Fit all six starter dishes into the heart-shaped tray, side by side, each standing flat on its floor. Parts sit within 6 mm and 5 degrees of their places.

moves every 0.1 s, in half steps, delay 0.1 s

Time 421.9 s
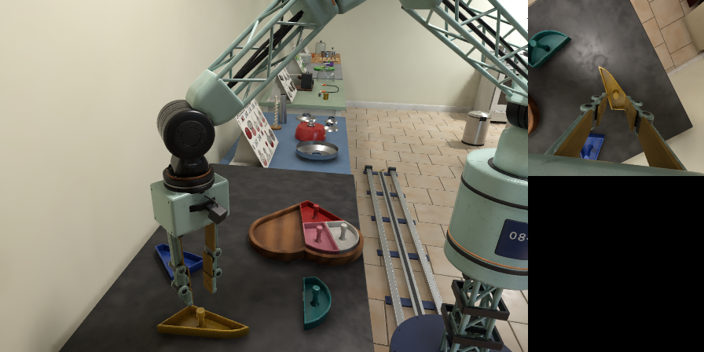C524 R468636399501600501424501435046e557482435

hold
R500500500
hold
hold
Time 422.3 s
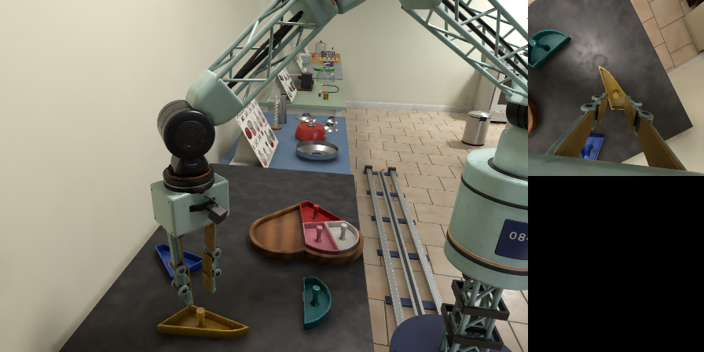C524 R468636399501600501424501435042e557482435

R502512501
R503526499500500500496
R502540501
R502544501500500500494
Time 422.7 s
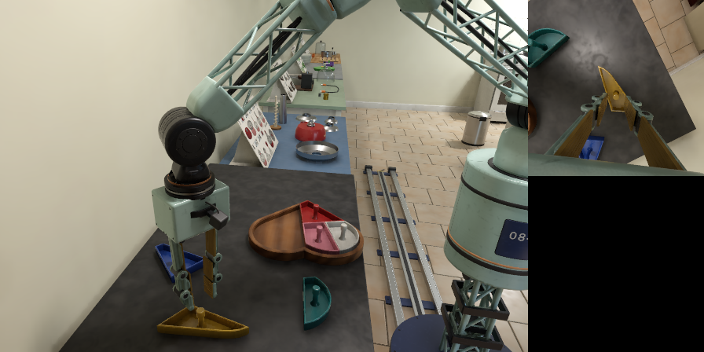C524 R469641399501600501424502435038e556485435

R502546501
R502548501
R502542501
R500532500
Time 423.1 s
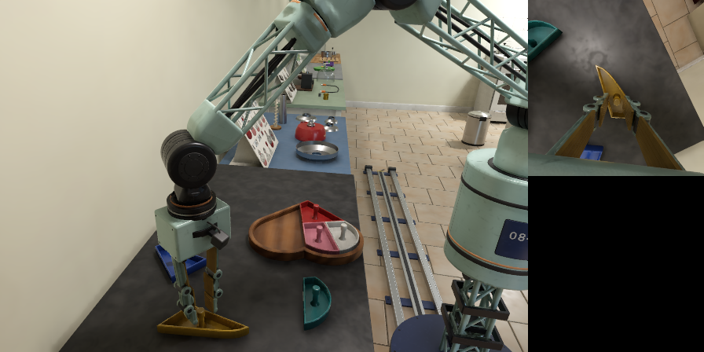C524 R469651399501600501424502435036e553491434

R500516500
R500504500499500502503
hold
R500502500500500500464
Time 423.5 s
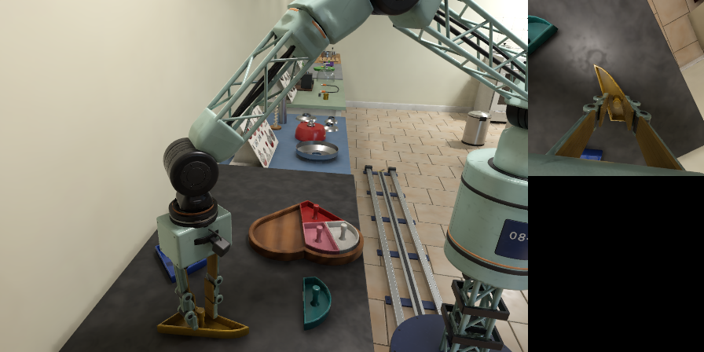C524 R469653399500600501424501435039e553491433

hold
hold
hold
hold
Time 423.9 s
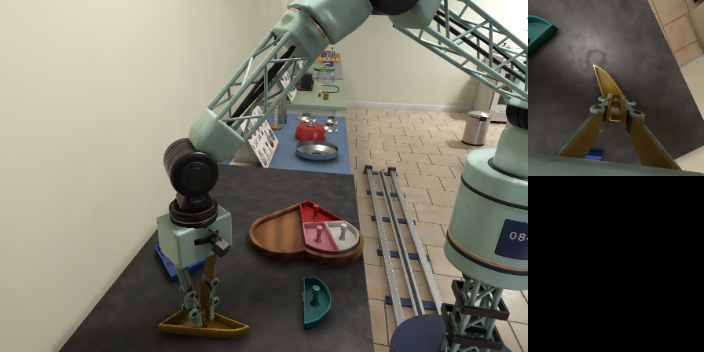C524 R469653399501600501424501435016e553492433

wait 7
R498498499
R498494499
R501488498
R501484498
R500484500
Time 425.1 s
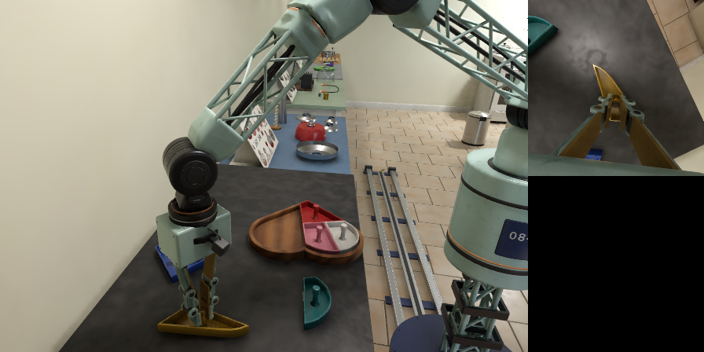C524 R469651399501600501424501435016e553490433

R500486500
R502484501
R501480503
R502474507
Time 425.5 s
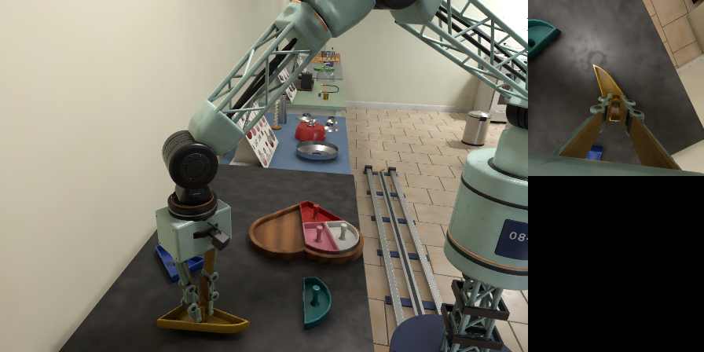C524 R469648399501600501424501435016e554488434

R503472511
R506470515501506498500
R509472518501514498500
R513472525501522498500
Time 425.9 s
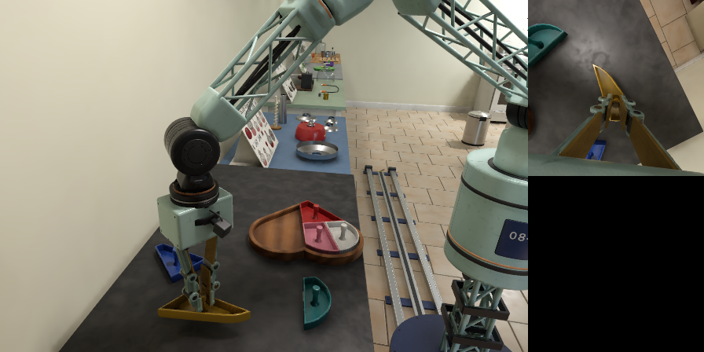C524 R470642402501600501422501438016e556483436

R516472535500526500500
R518478542500530500500
R522480543501532498500
R523482545501534496500
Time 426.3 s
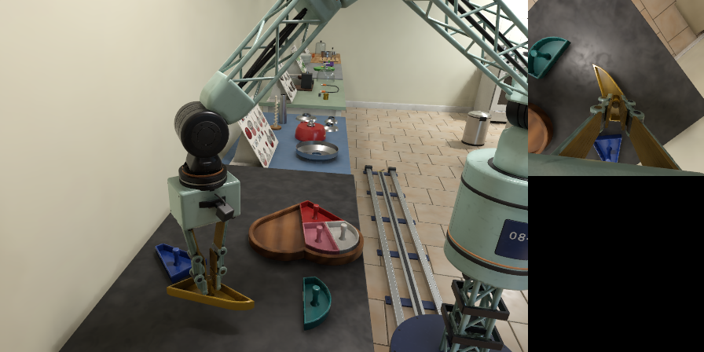C524 R474637410500600500410500456016e559475442

R524482548501534496500
R524486550501534498500
R522492549503534499500
R520492549503536499500
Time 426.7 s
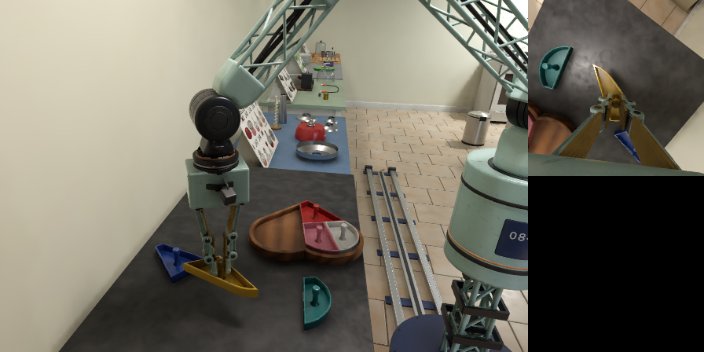C524 R479634420500600499402500482016e562468448

R519492551501536498500
R522492549501534498500
R524492550501534496500
R524494550503534497500
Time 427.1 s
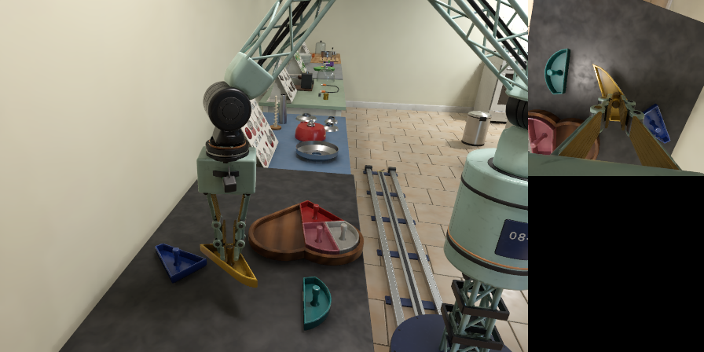C524 R484633432500600499400500509016e564463455

R521496551503534499500
R522496554503534499500
R524496556501534498500
R525494552501534498500
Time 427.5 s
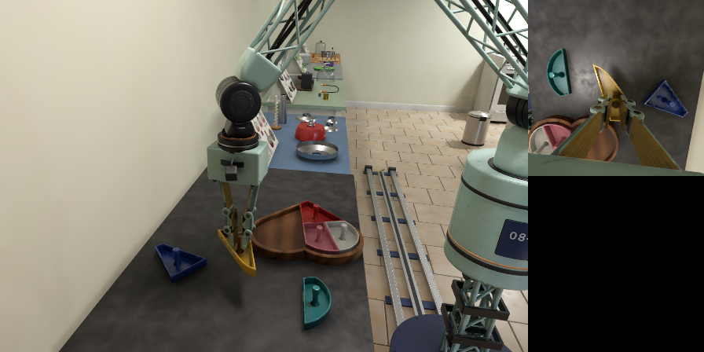C524 R489632443501600499406501535016e566458462

R524492548503534499500
R522494547503534499500
R523496552501534498500
R522496554501534498500
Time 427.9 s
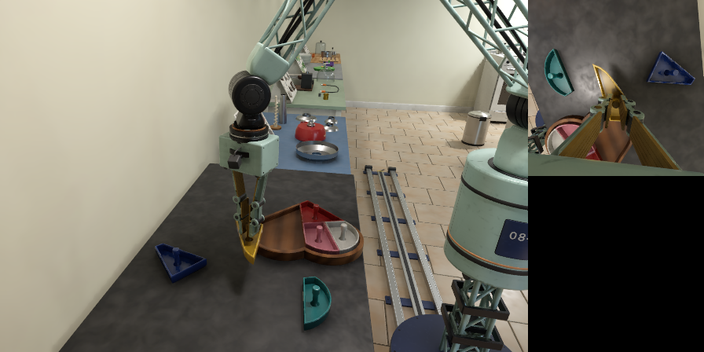C524 R494631454500600499419501559016e568454469

R523496552501534498500
R525500552503534499500
R525500552503536499500
R525500552503536499500
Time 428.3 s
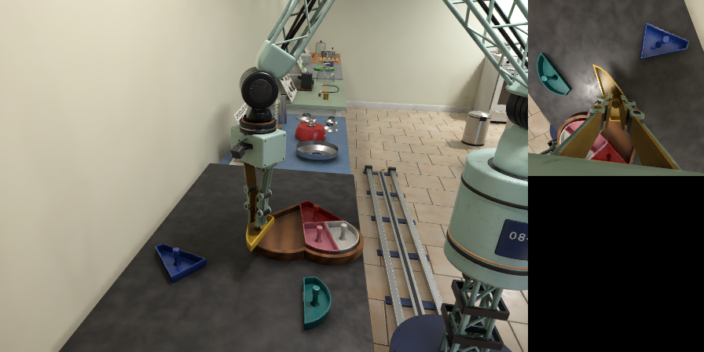C524 R500631466500600499438501579016e570451476

R523500552501534498500
R524500550501534498500
R521500551503534499500
R522502549503534499500
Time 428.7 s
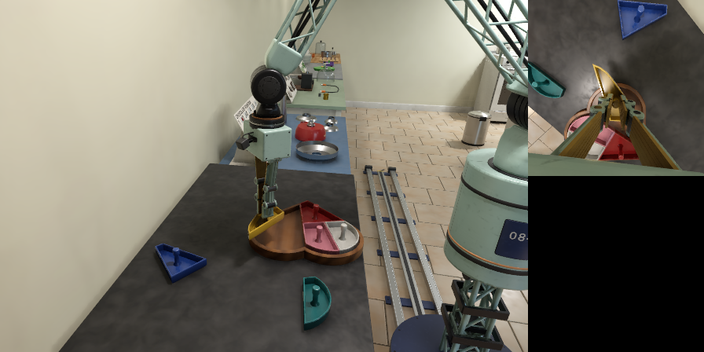C524 R505631478500600498462502592016e571448483

R522502547501534498500
R524502548501534498500
R523504552503534499500
R523504552503534499500
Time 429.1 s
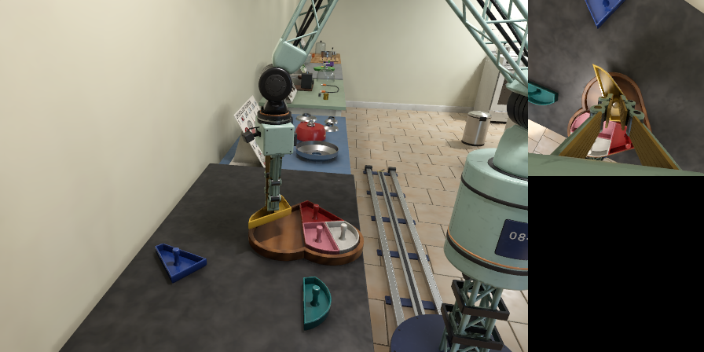C524 R510632489500600498488502599016e573447490

R523506552503532499500
R520508547503524499500
R518512542501516498500
R516514535500510500500
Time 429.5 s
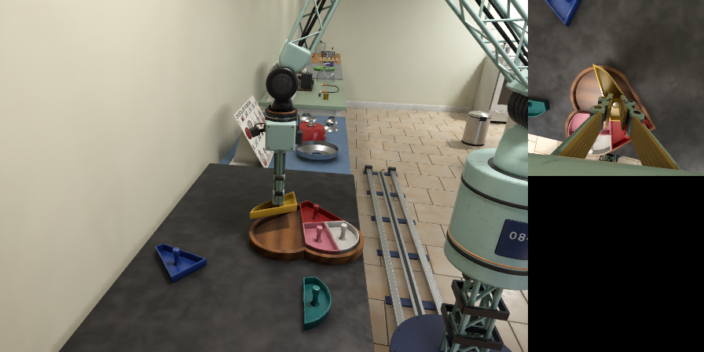C524 R515633498500600499508501600016e573447495

R513514532502504501500
R511516525
R510520516
R506520508
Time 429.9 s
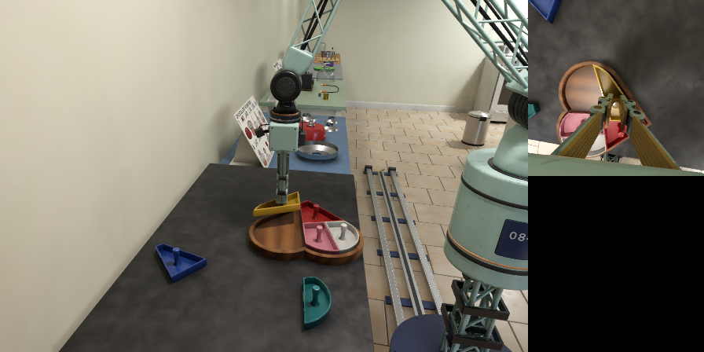C524 R518637506500600499512501599016e571449501

R503518503
R502514501
R500508500
R499502502
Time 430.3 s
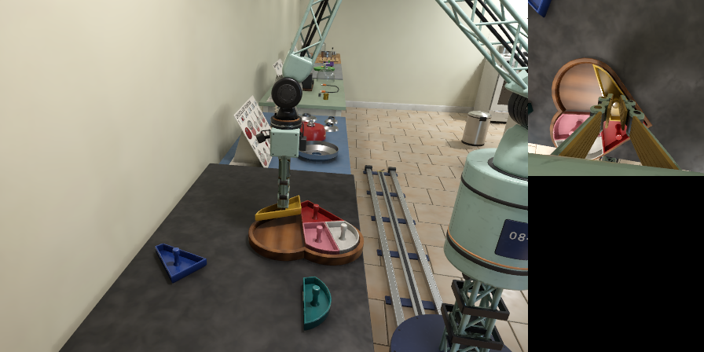C524 R519641506500600499512501599016e569451501

R499500502
hold
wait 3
R502500501
hold
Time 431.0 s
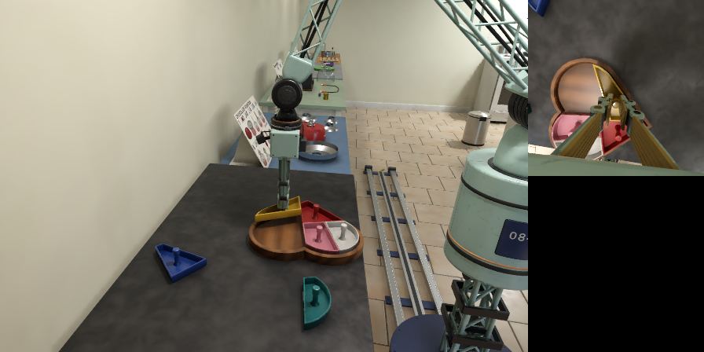C524 R518642507500600499512501599016e569451501

R502502501
R500504500
R500504500
R500504500
